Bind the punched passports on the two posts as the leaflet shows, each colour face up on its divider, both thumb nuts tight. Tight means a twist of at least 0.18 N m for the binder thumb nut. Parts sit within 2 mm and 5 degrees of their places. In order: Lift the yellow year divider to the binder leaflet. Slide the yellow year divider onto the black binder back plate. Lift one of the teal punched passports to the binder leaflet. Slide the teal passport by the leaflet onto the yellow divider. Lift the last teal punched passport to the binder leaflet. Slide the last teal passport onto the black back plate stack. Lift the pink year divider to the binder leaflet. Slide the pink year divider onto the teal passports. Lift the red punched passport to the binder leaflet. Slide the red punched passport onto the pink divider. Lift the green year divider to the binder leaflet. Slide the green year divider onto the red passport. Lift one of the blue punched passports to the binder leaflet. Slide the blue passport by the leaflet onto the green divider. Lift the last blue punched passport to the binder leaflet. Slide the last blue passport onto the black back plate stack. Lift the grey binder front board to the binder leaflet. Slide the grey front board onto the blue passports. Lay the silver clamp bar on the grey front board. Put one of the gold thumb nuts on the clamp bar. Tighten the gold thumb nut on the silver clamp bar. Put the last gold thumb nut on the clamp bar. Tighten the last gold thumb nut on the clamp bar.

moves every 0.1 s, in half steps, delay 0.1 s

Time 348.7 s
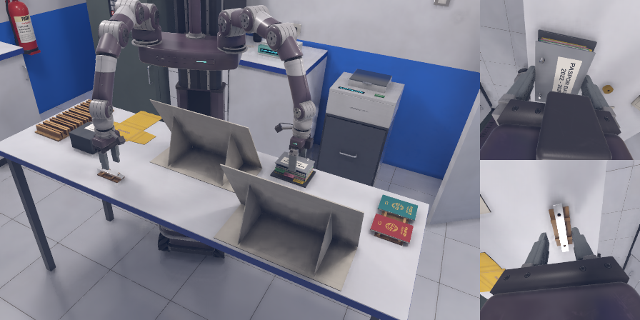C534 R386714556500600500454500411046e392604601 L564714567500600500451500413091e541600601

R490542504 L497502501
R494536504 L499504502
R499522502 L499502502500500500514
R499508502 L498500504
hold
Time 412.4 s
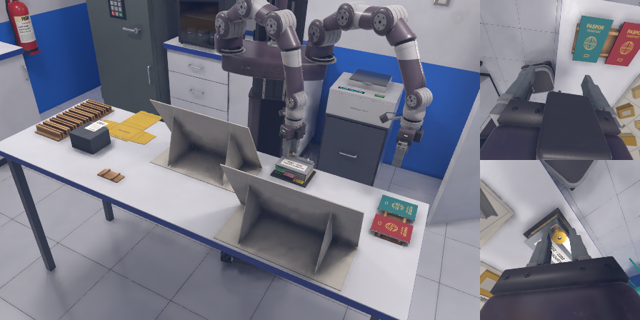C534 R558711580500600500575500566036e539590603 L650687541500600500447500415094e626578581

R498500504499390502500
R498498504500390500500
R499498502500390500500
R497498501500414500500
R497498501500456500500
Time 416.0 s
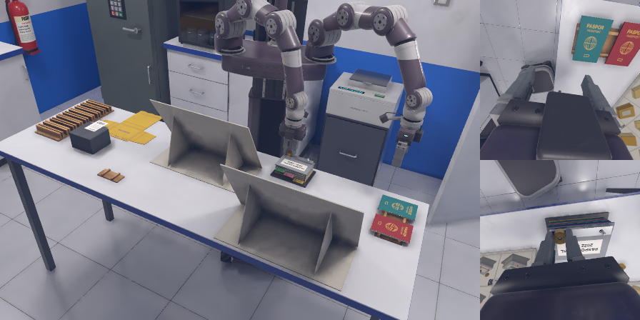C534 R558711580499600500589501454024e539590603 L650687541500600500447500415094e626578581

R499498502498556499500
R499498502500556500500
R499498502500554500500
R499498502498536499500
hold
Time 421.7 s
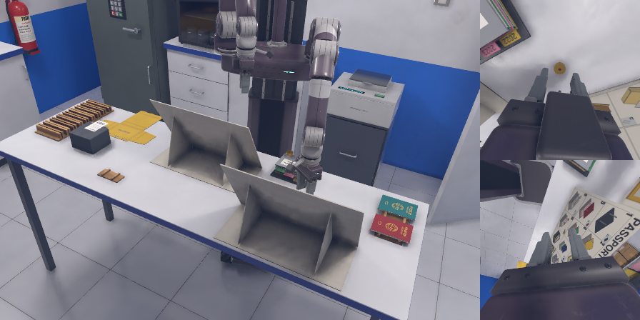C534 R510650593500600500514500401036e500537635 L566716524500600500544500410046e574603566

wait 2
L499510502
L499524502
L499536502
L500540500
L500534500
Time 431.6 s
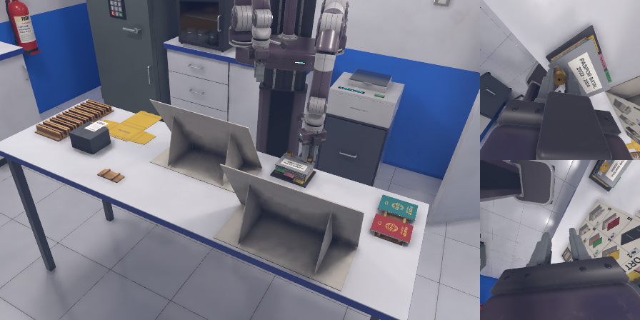C534 R525650621500600500514500401036e515537662 L576711570500600500402500481026e583590599

L498498499498612499500
L498498499498612499500
L498498499498612499500
L498498499498610499500
L498498499498610499500
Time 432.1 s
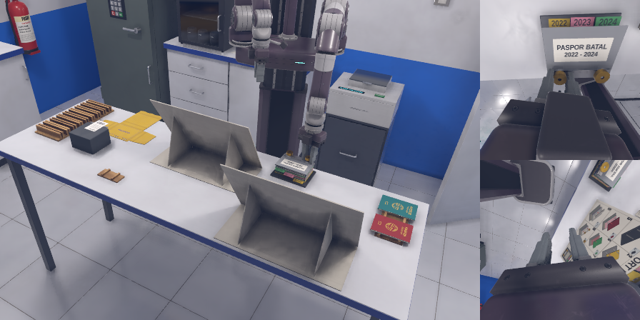C534 R525650621500600500514500401036e515537662 L576711570500600500432500574026e583590599

L498498499498612499500
L498498499498612499500
L498498499498612499500
L498498499498612499500
L498498499498610499500
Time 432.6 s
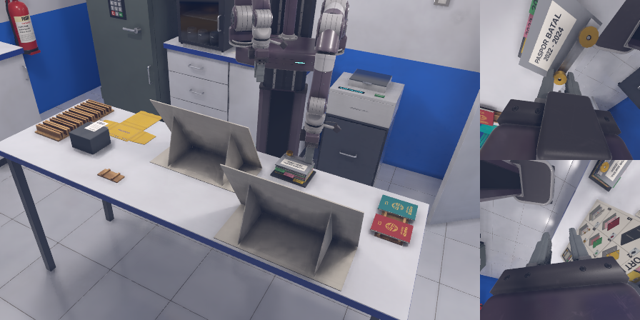C534 R525650621500600500514500401036e515537662 L576711570500600500527500596026e583590599

L498500499497610501500
L498500499497612501500
L498500499498612499500
L497498501498604499500
L497498501499566502500
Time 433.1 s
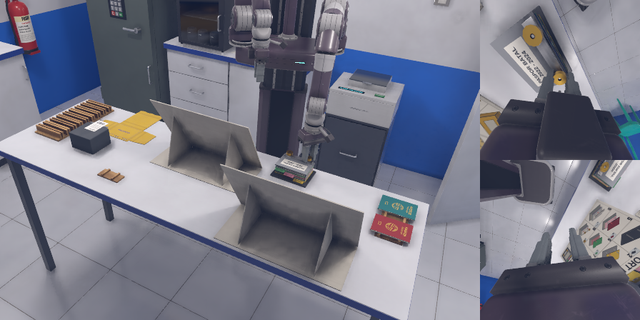C534 R525650621500600500514500401036e515537662 L575711570500600500596500528026e583590599

L497498501499526502500
hold
hold
L499498502500500500500
hold
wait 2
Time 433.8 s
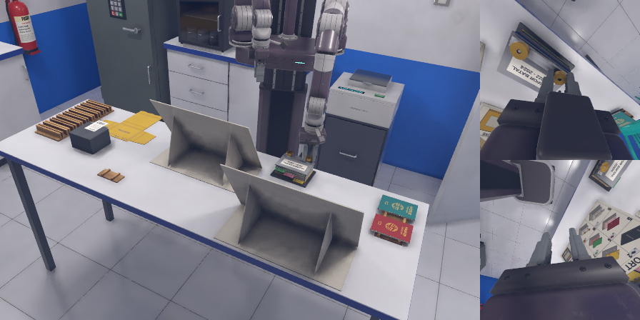C534 R525650621500600500514500401036e515537662 L575711570500600500600500498026e583590599

L499498502500500500500
hold
hold
hold
L499498502500500500514
L499498502500500500510
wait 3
L501498503500470500500
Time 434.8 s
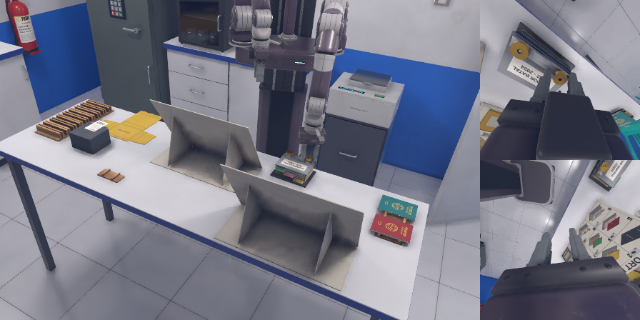C534 R525650621500600500514500401036e515537662 L575711570500600500600500498036e583590599

L500498500499424502500
L500498500497396501500
L499500502500388500500
L498500504500386500500
L499498502500386500500
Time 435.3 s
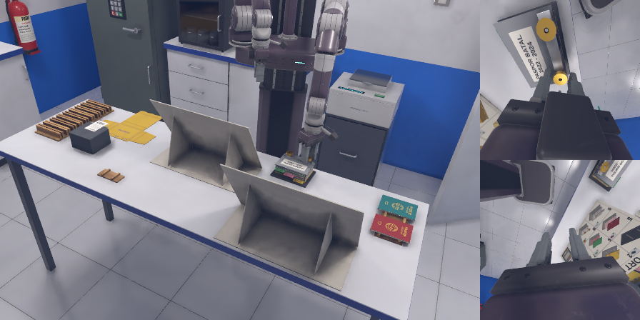C534 R525650621500600500514500401036e515537662 L575711570500600500574500567036e583590599

L499498502500388500500
L502498501500388500500
L501498503500386500500
L501498503499386502500
L499498502499388502500
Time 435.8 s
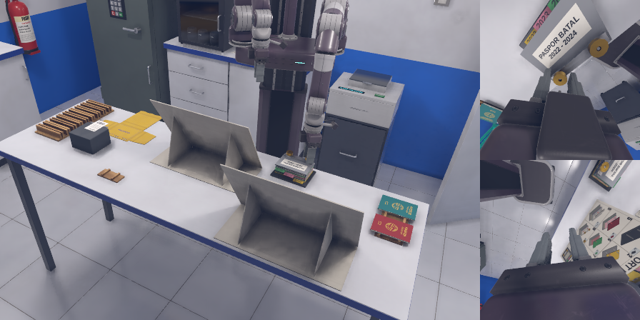C534 R525650621500600500514500401036e515537662 L575711570500600499480501598036e583590599

L502498501500388500500
L500498500500388500500
L499498502500388500500
L499498502499386502500
L501498503499386502500
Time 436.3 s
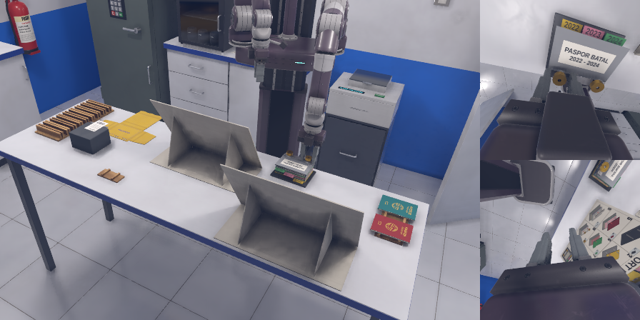C534 R525650621500600500514500401036e515537662 L575711570501600499406501533036e583590599

L501498503499388502500
L501498503500388500500
L499498502500386500500
L499498502499386502500
L499498502499388502500
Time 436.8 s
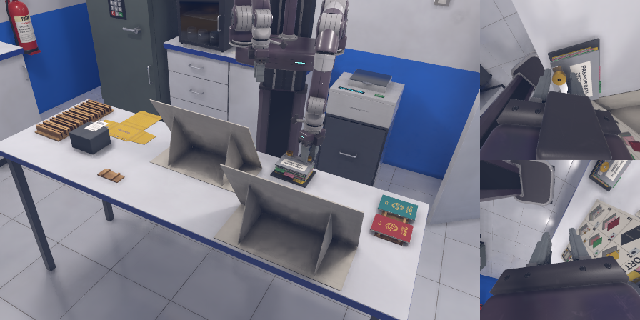C534 R525650621500600500514500401036e515537662 L575711570501600500423500436036e583590599

L500498500499388502500
L500498500499388502500
L501498503500388500500
L501498503500386500500
L499498502500386500500
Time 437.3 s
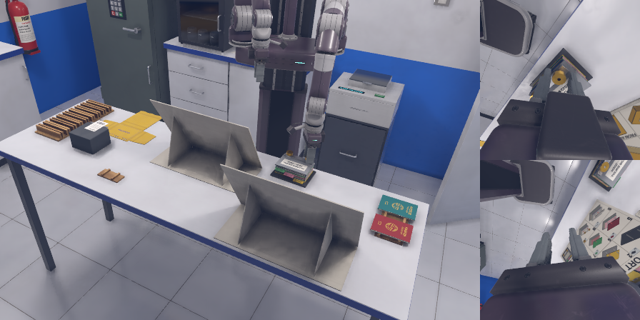C534 R525650621500600500514500401036e515537662 L575711570500600500515500401036e583590600

L499498502499388502500
L499498502499388502500
L501498503500416500500
L502498501500460500500
hold
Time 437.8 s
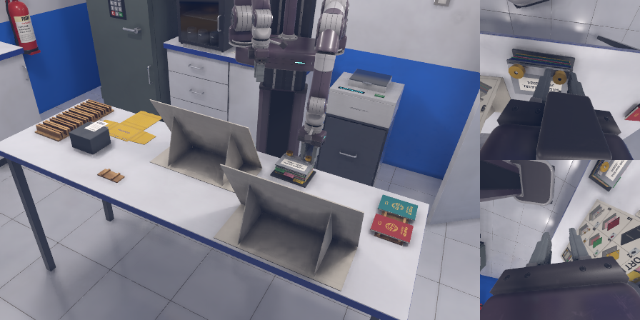C534 R525650621500600500514500401036e515537662 L575711570500600500586500450036e584590600

L499498502498500499464
hold
hold
hold
hold
L499498502500530500500
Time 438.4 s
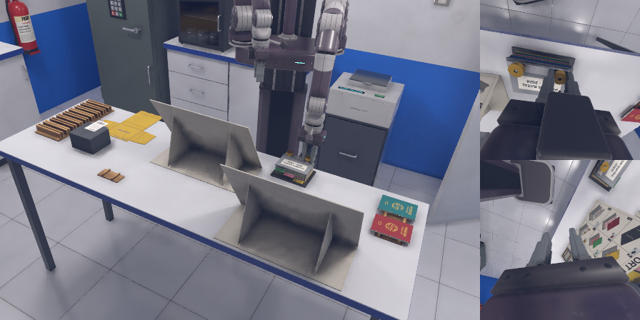C534 R525650621500600500514500401036e515537662 L575711570500600499587500451024e583590600

L499498502500574500500
L500500500501602498500
L502500501501610498500
L502500501500612500500
L502500501500614500500
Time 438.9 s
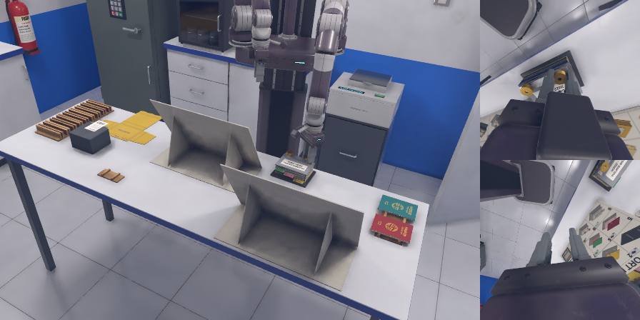C534 R525650621500600500514500401036e515537662 L575711570500600500530500405024e583591600

L500500500500614500500
L501500498500612500500
L501500498500612500500
L501500498498614499500
L501500498498614499500
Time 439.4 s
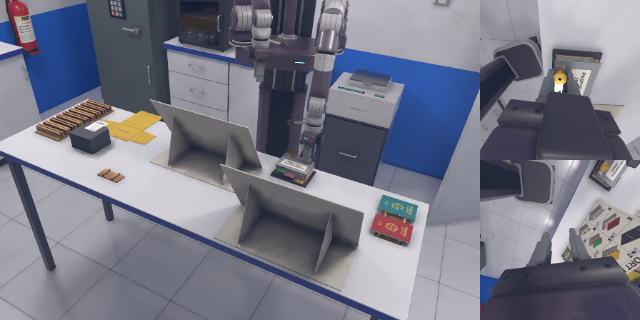C534 R525650621500600500514500401036e515537662 L575711570500600500433500425024e583591600

L502498496498612499500
L502498496498612499500
L500498496498614499500
L500498496498614499500
L499500497498612499500
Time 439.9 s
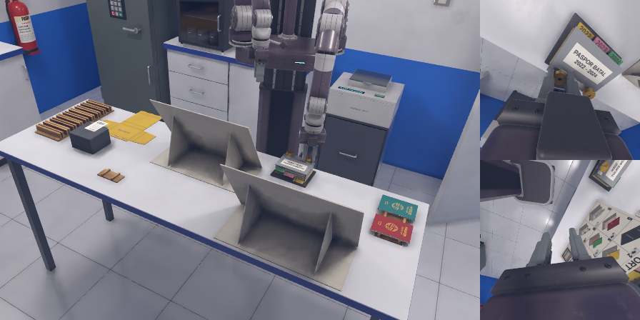C534 R525650621500600500514500401036e515537662 L576711570500600500402500519024e584591600

L499500497498612499500
L497500497498614499500
L497500497498614499500
L497500497498612499500
L496500498498612499500
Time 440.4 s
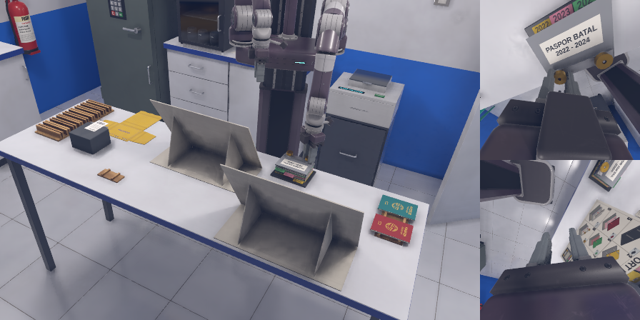C534 R525650621500600500514500401036e515537662 L576711570500600500466500594024e584591600

L496500498498614499500
L496500498498614499500
L496500498498612499500
L496500500497612501500
L497500501499614502500
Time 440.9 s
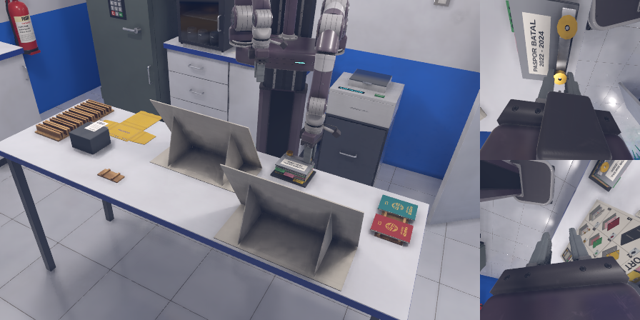C534 R525650621500600500514500401036e515537662 L576711570500600500563500578024e583591600

L497500501500614500500
L497500501500612500500
L497500501500584500500
L497500501500540500500
hold
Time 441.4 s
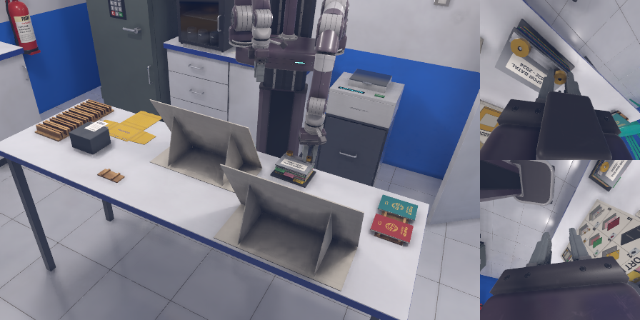C534 R525650621500600500514500401036e515537662 L575711570500600500600500500024e583591600

hold
L499498502500500500500
hold
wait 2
L499498502500500500515
L499498502500500500512
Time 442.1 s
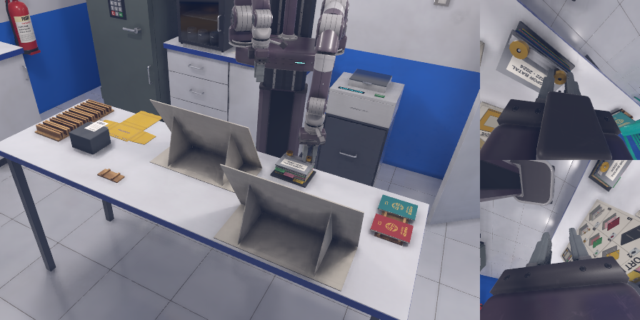C534 R525650621500600500514500401036e515537662 L575711570500600500600500499024e583591600

hold
hold
L501498503500494500500
L499498502499458502500
L499498502499416502500
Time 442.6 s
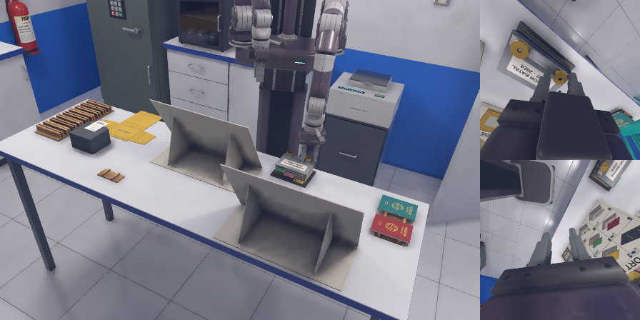C534 R525650621500600500514500401036e515537662 L575711570500600500600500500036e583591600

L499498502500392500500
L501498503500388500500
L501498503500388500500
L501498503500386500500
L499498502500386500500
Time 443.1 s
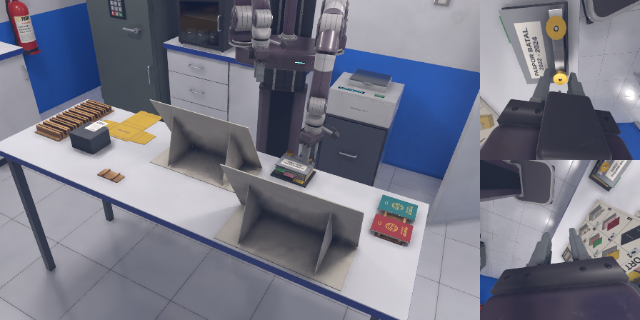C534 R525650621500600500514500401036e515537662 L575711570500600500562501579036e584591600

L499500502500388500500
L501500503500388500500
L501498503500388500500
L501498503500388500500
L501498503500388500500
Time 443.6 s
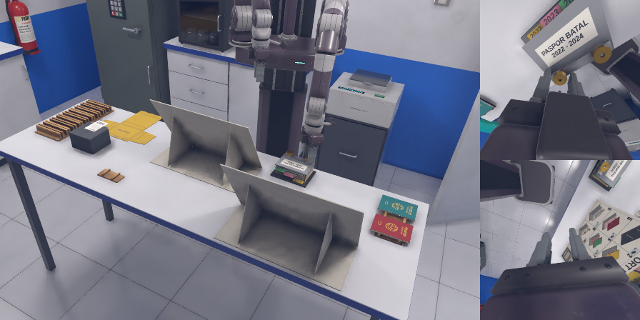C534 R525650621500600500514500401036e515537662 L576711570500600499464501593036e583591600

L501498503499388502500
L499498502499386502500
L499498502500386500500
L499498502500388500500
L499498502499388502500
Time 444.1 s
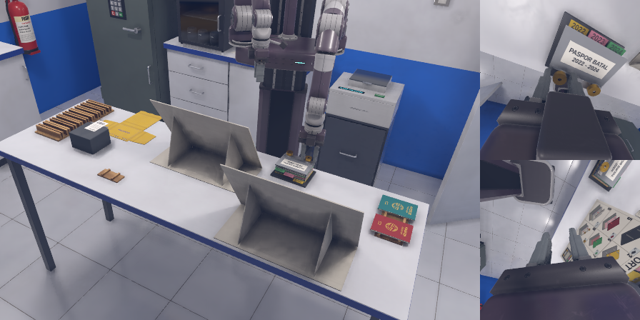C534 R525650621500600500514500401036e515537662 L576711570500600499401500517036e583591600

L501498503499388502500
L501498503500388500500
L500498500500388500500
L500498500499386502500
L499498502499386502500
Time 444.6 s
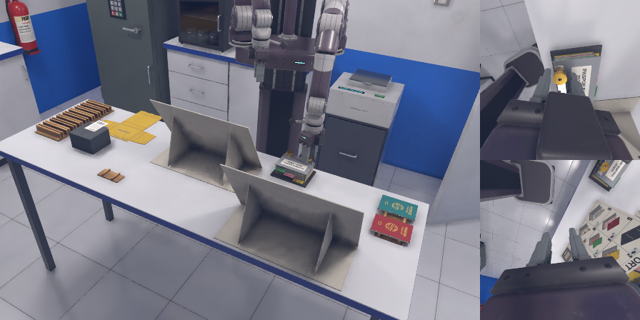C534 R525650621500600500514500401036e515537662 L576711570501600500434500425036e583591600

L499498502500388500500
L499498502500388500500
L501500503499388502500
L501500503499388502500
L501498503500388500500
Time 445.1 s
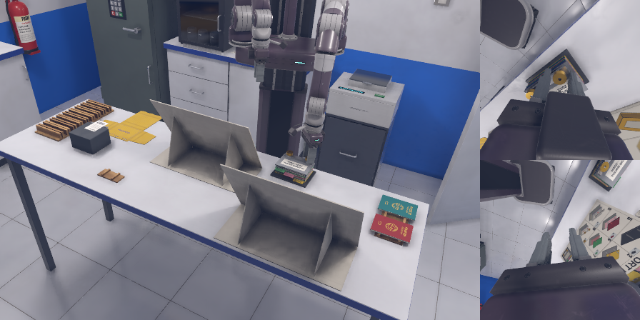C534 R525650621500600500514500401036e515537662 L576711570500600500531500405036e584591600

L500498500500392500500
L499498502500428500500
L499498502
L499498502500496500500
L499498502498500499464
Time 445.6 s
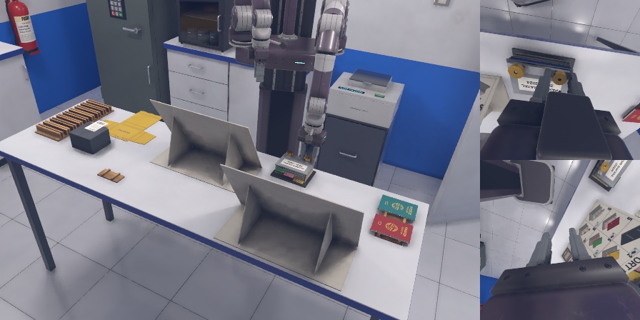C534 R525650621500600500514500401036e515537662 L575711570500600500586500450036e584591600

L501498503
hold
hold
L501498503500506500500
L501498503500542500500
L501498503500584500500
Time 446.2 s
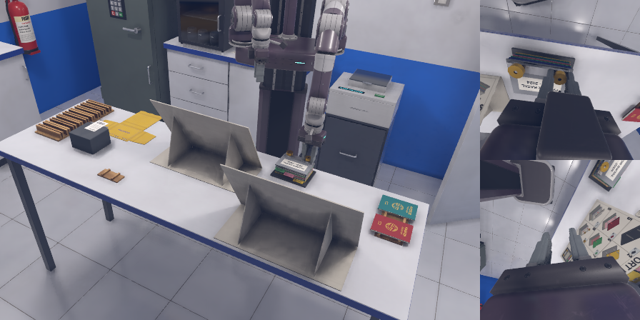C534 R525650621500600500514500401036e515537662 L575711570500600499586500449026e584591600

L501498503501606498500
L501498503501612498500
L501498503500614500500
L502498501500614500500
L502498501500612500500
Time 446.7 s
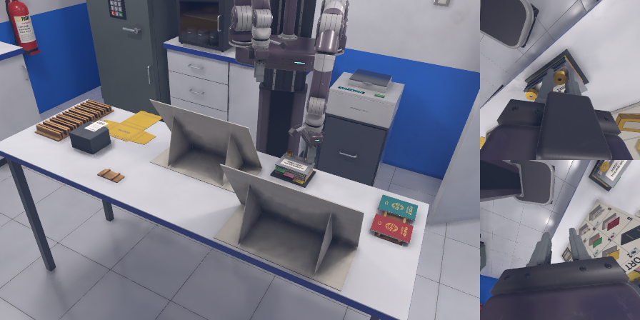C534 R525650621500600500514500401036e515537662 L575711570500600500513500401026e584591600

L502498501498612499500
L502498501498612499500
L502498501499614497500
L502498501501614498500
L500498500500612500500
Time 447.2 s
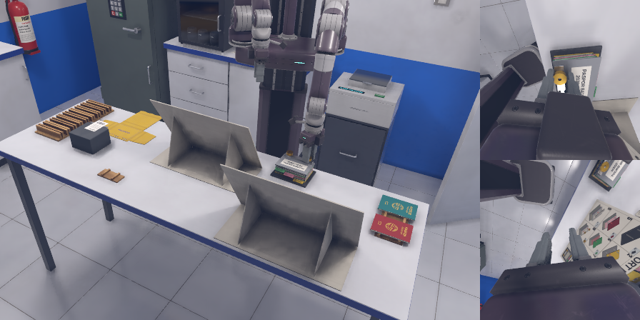C534 R525650621500600500514500401036e515537662 L576711570500600499421500438026e584591600

L500498500500612500500
L500498500498614499500
L500498500498614499500
L500498500498612499500
L500498500501612498500
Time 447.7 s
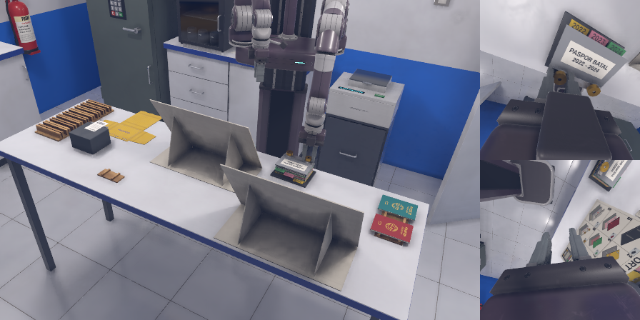C534 R525650621500600500514500401036e515537662 L576711570500600500407500536026e584591600

L500498500499612497500
L500498500498614499500
L500498500498614499500
L499498502500612500500
L499498502500612500500
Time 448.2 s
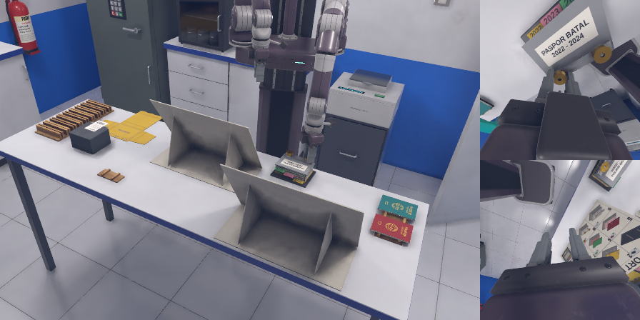C534 R525650621500600500514500401036e515537662 L576711570500600500483500599025e584591600

L499498502498614499500
L499498502498614499500
L499498502500612500500
L499500502500612500500
L499500502500612500500
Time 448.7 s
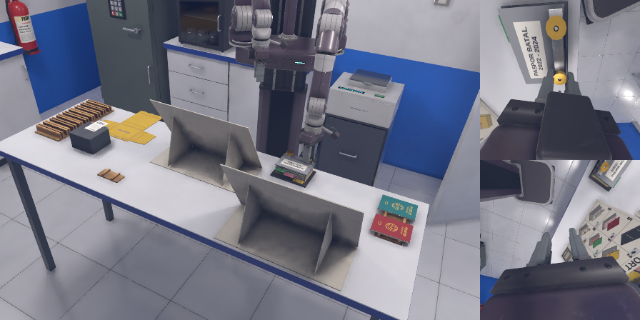C534 R525650621500600500514500401036e515537662 L575711570500600500576500565025e583591600

L499500502498608499500
L499498502500572500500
L499498502500530500500
hold
hold
